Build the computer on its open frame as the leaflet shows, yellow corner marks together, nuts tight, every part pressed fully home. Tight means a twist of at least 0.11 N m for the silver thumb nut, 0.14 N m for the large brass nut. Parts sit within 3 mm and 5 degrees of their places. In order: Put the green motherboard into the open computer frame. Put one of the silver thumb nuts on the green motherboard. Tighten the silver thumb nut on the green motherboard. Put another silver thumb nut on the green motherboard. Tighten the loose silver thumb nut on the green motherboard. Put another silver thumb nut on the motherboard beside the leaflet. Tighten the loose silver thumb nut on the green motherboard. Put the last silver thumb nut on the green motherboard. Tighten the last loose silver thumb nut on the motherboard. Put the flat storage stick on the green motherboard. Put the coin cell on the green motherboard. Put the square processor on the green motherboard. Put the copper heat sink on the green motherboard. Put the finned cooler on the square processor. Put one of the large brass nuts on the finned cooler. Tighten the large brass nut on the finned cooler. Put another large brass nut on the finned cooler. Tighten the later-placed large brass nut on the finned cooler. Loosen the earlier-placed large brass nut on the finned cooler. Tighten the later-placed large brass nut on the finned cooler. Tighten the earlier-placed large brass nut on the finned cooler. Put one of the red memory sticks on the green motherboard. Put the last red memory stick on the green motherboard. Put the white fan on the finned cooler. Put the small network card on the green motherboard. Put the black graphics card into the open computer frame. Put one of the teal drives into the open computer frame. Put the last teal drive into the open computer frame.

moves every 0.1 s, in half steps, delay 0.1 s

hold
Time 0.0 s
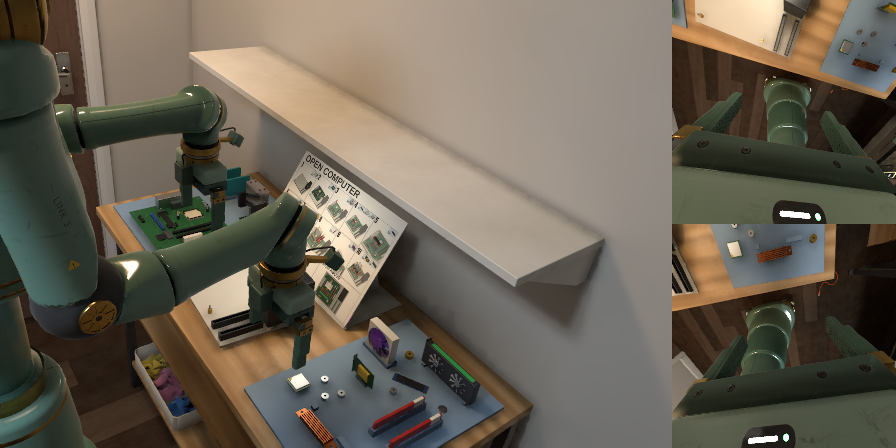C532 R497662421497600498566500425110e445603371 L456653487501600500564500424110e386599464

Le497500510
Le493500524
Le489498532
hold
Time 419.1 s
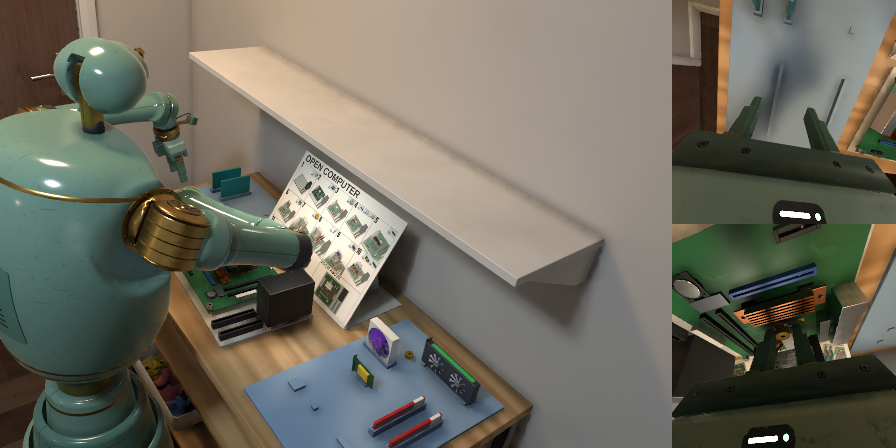C532 R457726558543587526446502584024e497676506 L412707625517598512560499420059e331664605

hold
hold
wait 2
R504500499
R506500500
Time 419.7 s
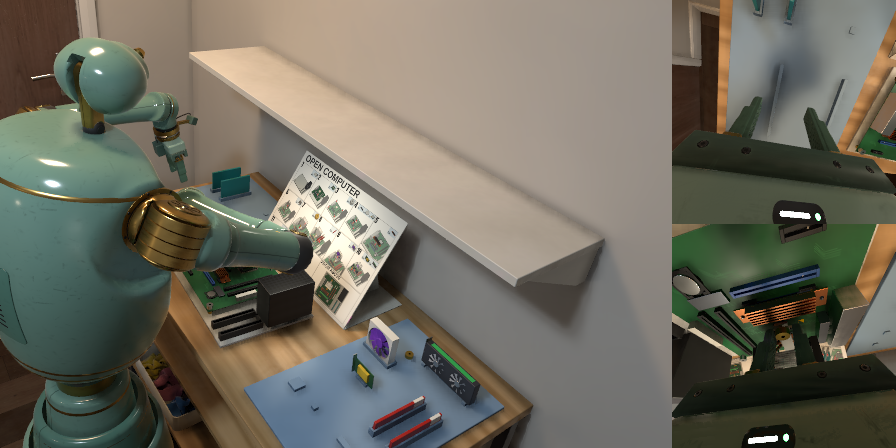C532 R457726558542587527444502583024e498677505 L412707625517598512560499420059e331664605

R507498501
R508498503
R504498505
R498498505
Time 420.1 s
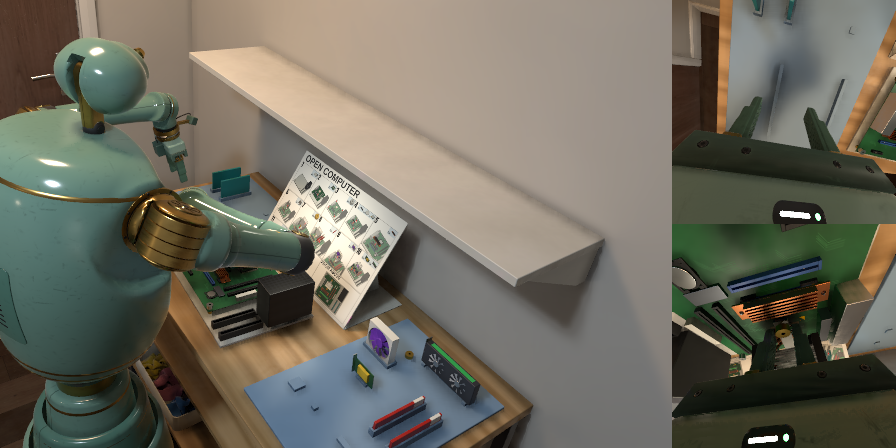C532 R459726558542587526444502583024e498677504 L412707625517598512560499420059e331664605

R494498500
R490498497
R487498494
R487498494
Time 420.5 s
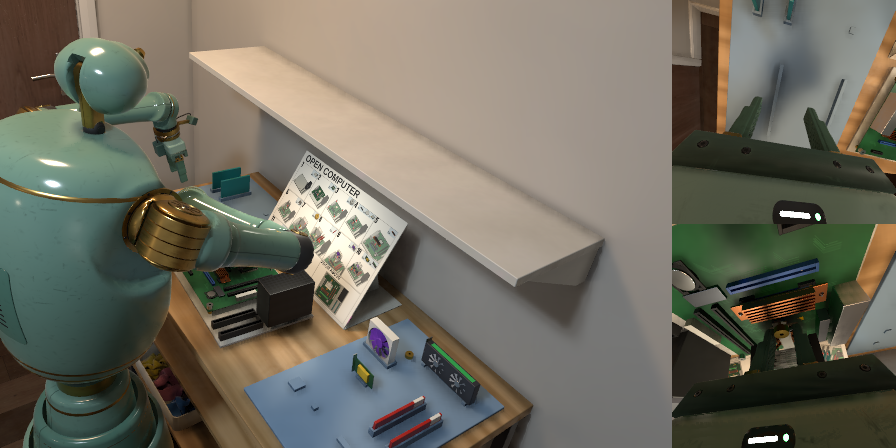C532 R458726558542587526444502583024e498677505 L413707625517598512560499420059e331664605

R489498494
R491500493
R497500493
R501500493500498500500
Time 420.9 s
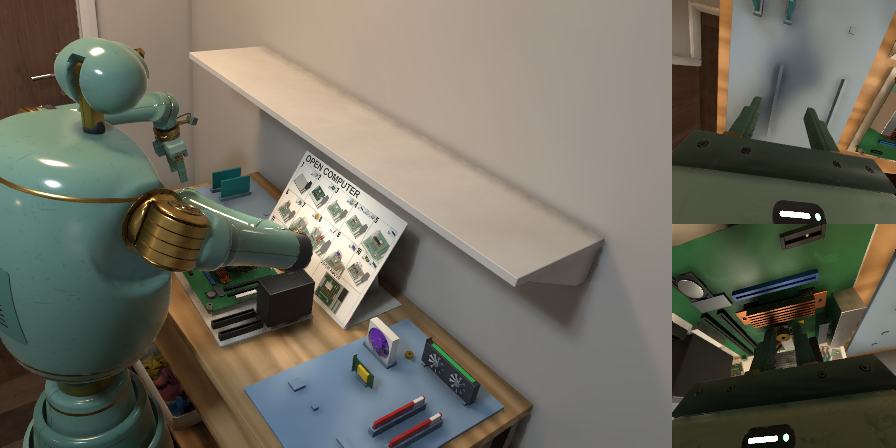C532 R456726557542587527444502583024e497676506 L413707625517598512560499420059e331664605

R503500492
R503500492
R506500498
R507500501
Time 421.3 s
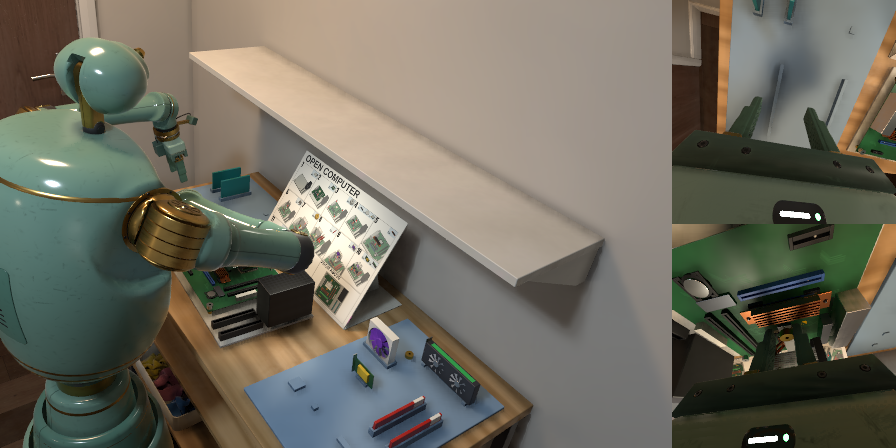C532 R457726556542587527443502582025e498676505 L412707625517598512560499420059e331664605

R512500504
R515500505
R512500504
R510500503
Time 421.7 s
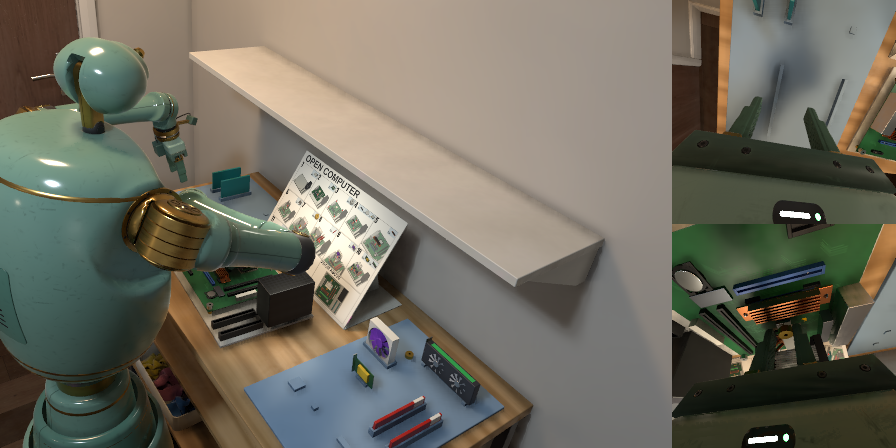C532 R459726557542587527443502582024e499677504 L412707625517598512560499420059e331664605

R504500505
R500500506
R496500506
R495498504
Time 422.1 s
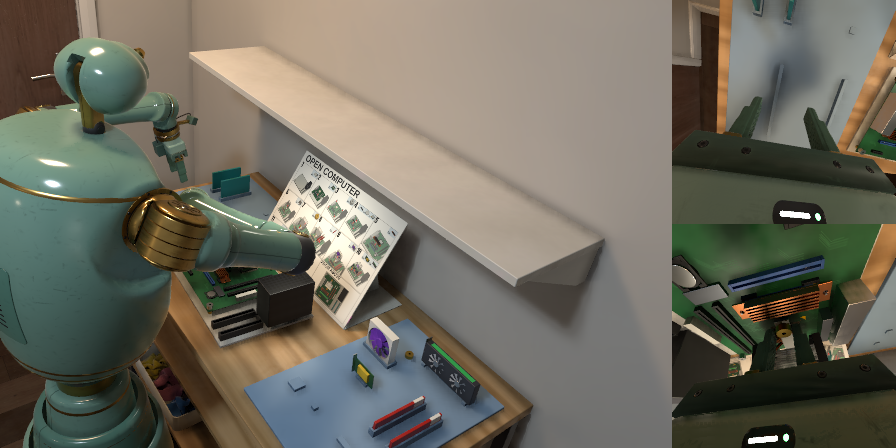C532 R459726558542587527443502582024e499677504 L413707625517598512560499420059e331664605

R494498500
R493498499
R490498496
R489498494
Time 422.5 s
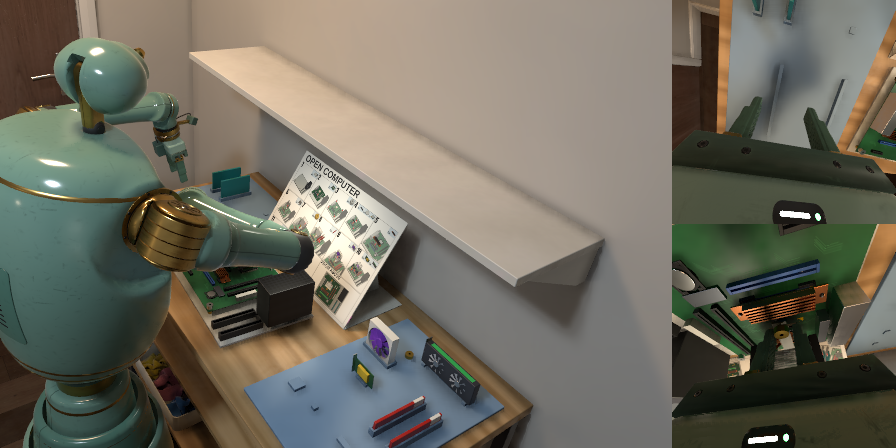C532 R458726558542587527443502582024e498676505 L413707625517598512560499420059e331664605

R489500494
R491500493
R494500491
R499498492
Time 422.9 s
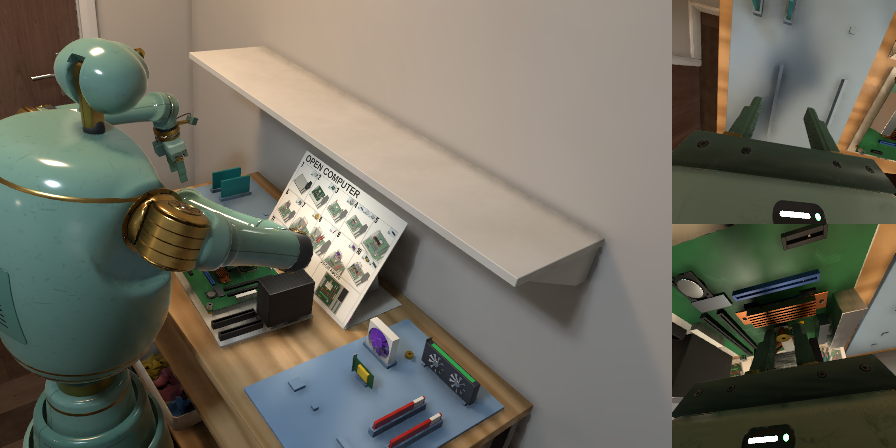C532 R456726557542587527443502582024e497676506 L412707625517598512560499420059e331664605

R503498492
R504500494
R506500498
R509500501
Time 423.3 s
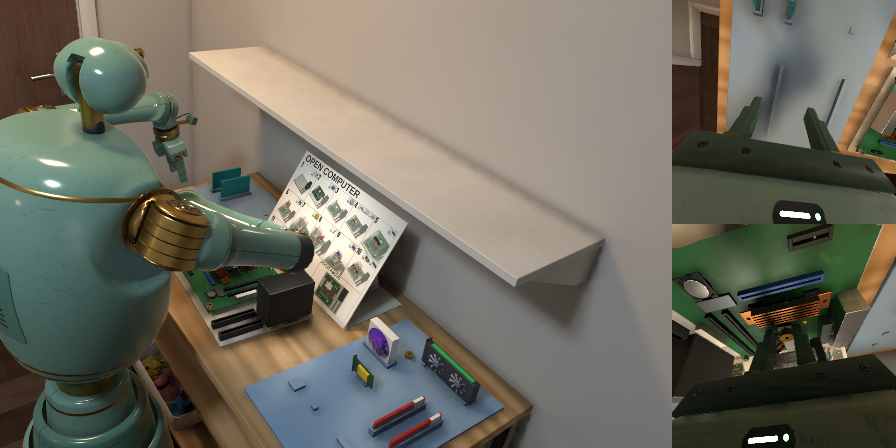C532 R456726556542587527443502582025e498676505 L412707625517598512560499420059e331664605

R512500504
R514502503
R512502502
R508502503e500506494
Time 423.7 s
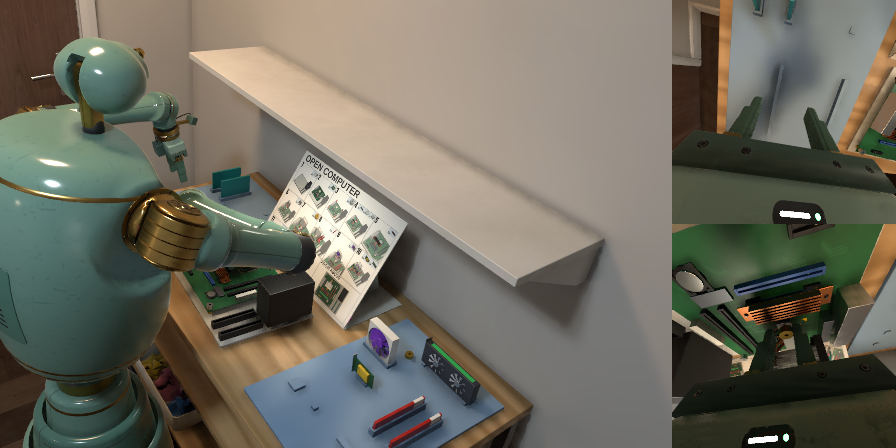C532 R458726557542587527443502582025e499676504 L412707625517598512560499420059e331664605

R504500505
R500500506
R498500505
R495500504
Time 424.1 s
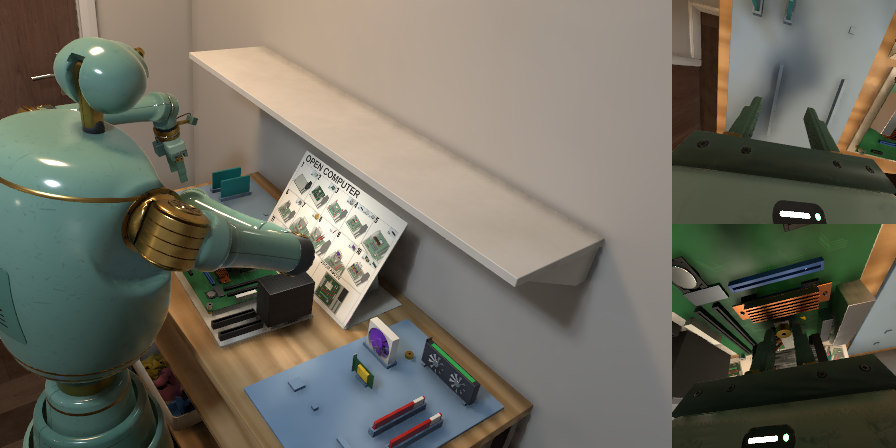C532 R459726558542587527443502582024e498677504 L413707625517598512560499420059e331664605

R494498500
R492498497
R491498495
R489500494
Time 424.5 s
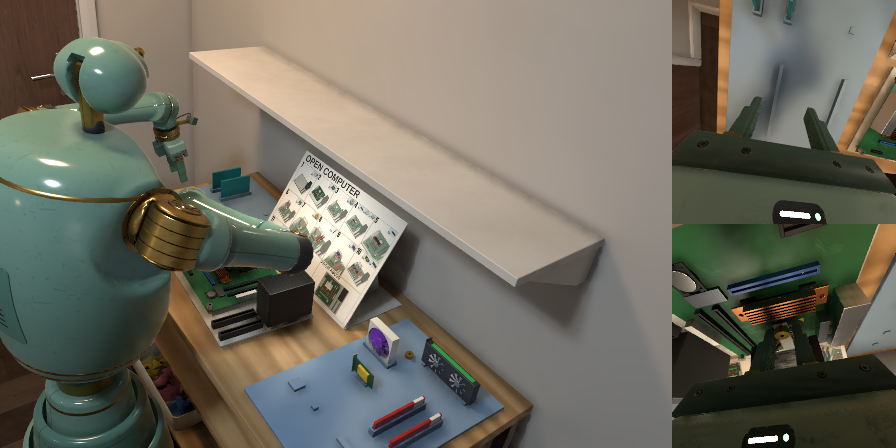C532 R458726558542587527443502582024e498677505 L413707625517598512560499420059e331664605

R489500494
R491498493
R497498493
R503500492
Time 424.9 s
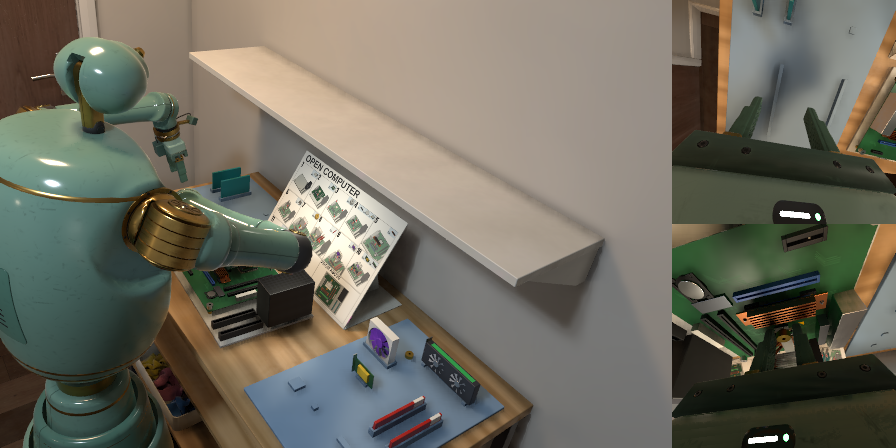C532 R456726557542587527443502582024e497677505 L412707625517598512560499420059e331664605

R506500493
R504500494
R506498498
R509498501
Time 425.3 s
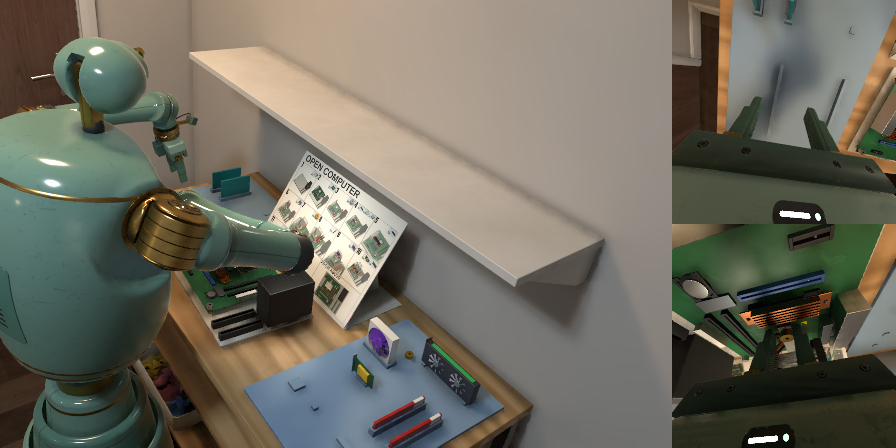C532 R457726556542587527443502582025e498677504 L412707625517598512560499420059e331664605

R512500504
R512500504
R510500504
R510500504
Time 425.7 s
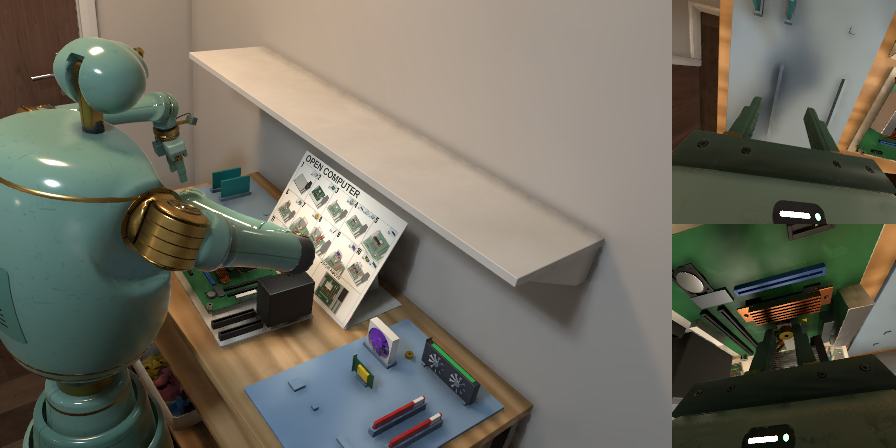C532 R458726557542587527443502582025e499677504 L412707625517598512560499420059e331664605

R506500504
R499498503
R496498500
R493500499
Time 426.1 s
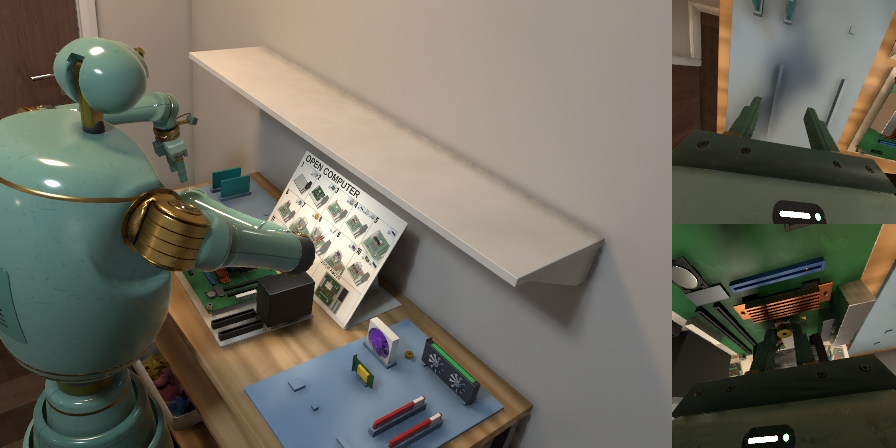C532 R459726558542587527443502582024e499677504 L413707625517598512560499420059e331664605

R492500497
R493500494
hold
hold
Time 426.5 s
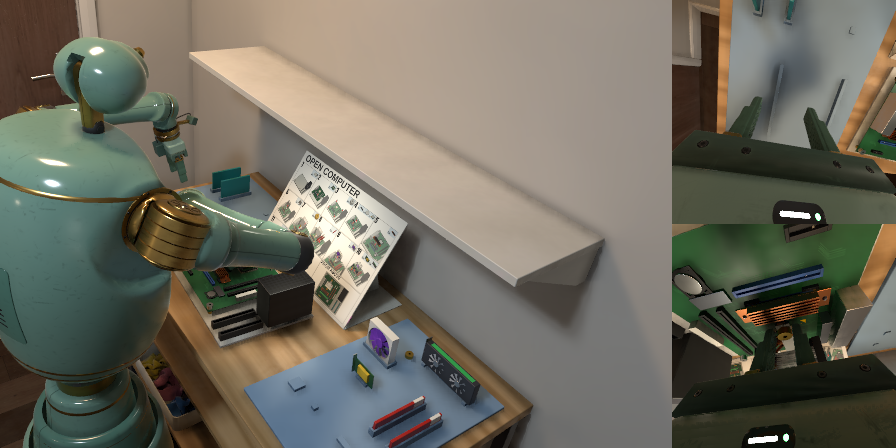C532 R458726557542587527443502582024e498677504 L412707625517598512560499420059e331664605

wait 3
R503498501
R506498504
R507500506
R506500504
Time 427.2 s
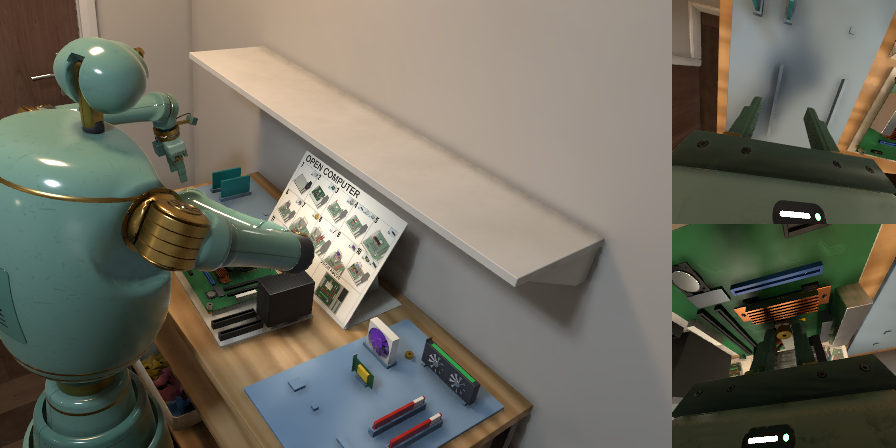C532 R458726558542587527443502582024e498676504 L412707625517598512560499420059e331664605

R502498506
R499498507
R494498502
R490500497
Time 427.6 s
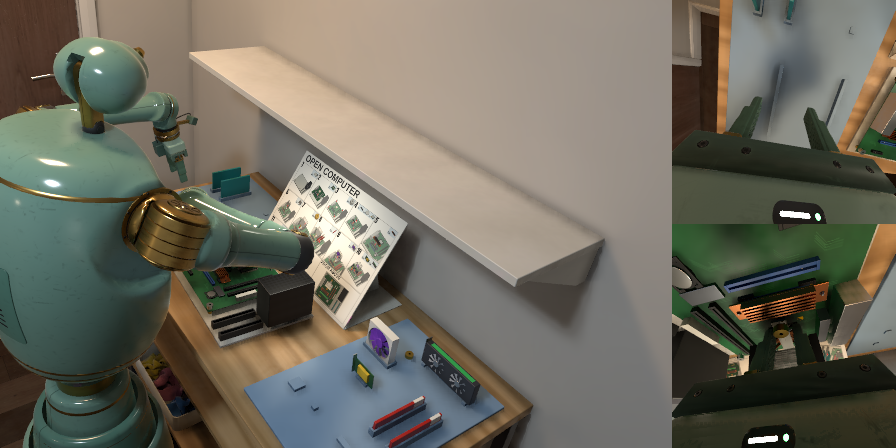C532 R459726559542587527443502582025e498676504 L412707625517598512560499420059e331664605

R487500494
R484498493
R487498494
R489498494
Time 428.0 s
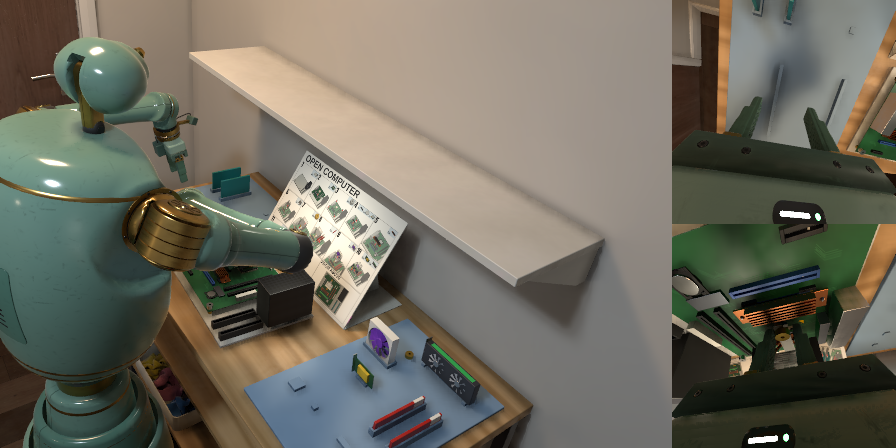C532 R457726558542587527443502582025e497676505 L413707625517598512560499420059e331664605

R495498493
R501498491
R504498490e506506489
R505500491
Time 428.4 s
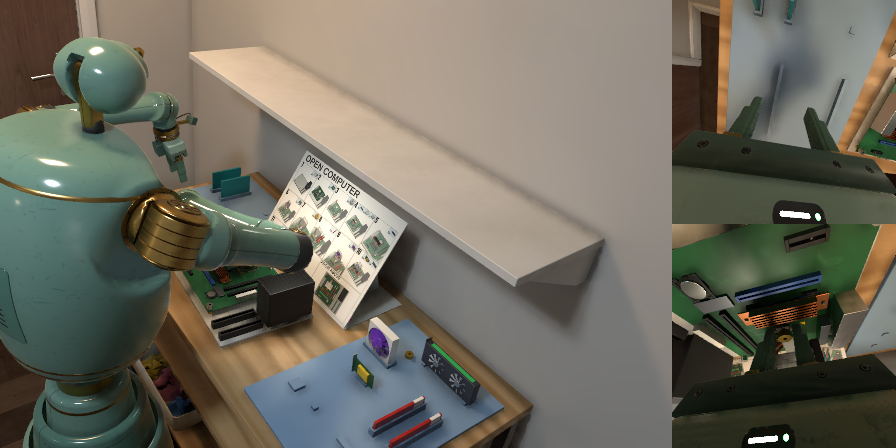C532 R456726556542587527443502582024e497676505 L412707625517598512560499420059e331664605

R506500498
R509500501
R512500502
R513500501
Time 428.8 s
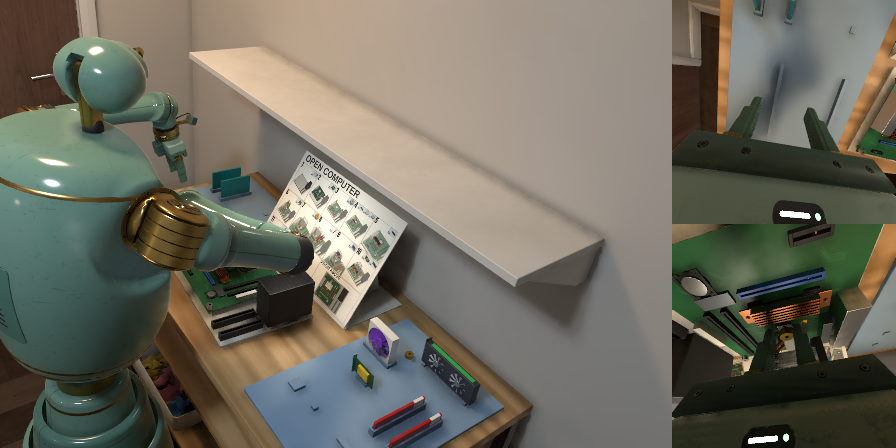C532 R457726556542587527443502582025e498677504 L412707625517598512560499420059e331664605

R512500504
R510500504
R506500504
R500500506
